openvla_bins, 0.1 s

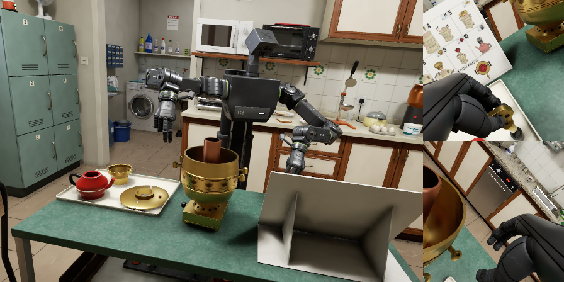R -141 -13 862, -8 96 28, 4 28 -96, 36, tips 13 15 104, 20 64 105, 6 64 105, -8 34 55, -18 33 50. L 299 147 1059, -32 90 31, 18 -27 95, 2, tips 13 -31 104, 21 -45 106, 5 -47 105, -8 -35 48, -18 -34 44. Base. Camera 532, 8 -95 -29

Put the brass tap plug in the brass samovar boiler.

128 128 128 128 128 128 115 128 128 128 128 128 128 128 128 128 128 128 128 128 128 128 128 112 122 128 126 127 0 128 128 128 128 128 128 128 128 128 128 128 128 128 128 128 128 128 128
